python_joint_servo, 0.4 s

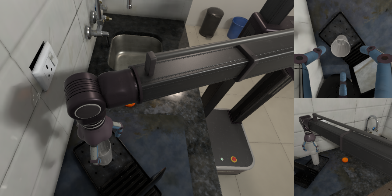R joints 69 250 250 0 -90 -129, 387 -877 209, 0 0 -100, 50 86 0, 95, tips 0 -56 147, 48 27 146, -48 28 146. Torso joints 816. Camera 576 -786 735, -57 8 -82, 0 99 10
arm.servo_j([1.205, 0.250, 0.250, 0.003, -1.572, -2.249])
arm.gripper.move(0.095)
arm.move_thumb(0.000, -0.056, 0.147)
arm.move_index(0.048, 0.027, 0.146)
arm.move_middle(-0.048, 0.028, 0.146)
torso.move(0.816)

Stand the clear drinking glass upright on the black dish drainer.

arm.move_thumb(0.000, -0.055, 0.147)
arm.move_index(0.049, 0.028, 0.146)
torso.move(0.831)
